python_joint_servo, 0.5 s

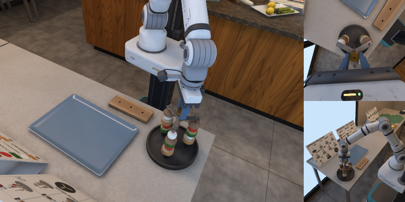R joints -45 30 96 0 54 94, 456 390 208, 0 0 -100, -76 -65 0, 31. Torso joints 522. Base. Camera 931 534 708, -63 -35 -70, -57 82 10
arm.servo_j([-0.777, 0.530, 1.671, 0.000, 0.943, 1.636])
arm.gripper.move(0.031)
torso.move(0.522)
base.move(0.000, 0.000, 0.000)

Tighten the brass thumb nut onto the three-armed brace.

arm.servo_j([-0.776, 0.530, 1.670, 0.003, 0.944, 2.541])
arm.gripper.move(0.027)
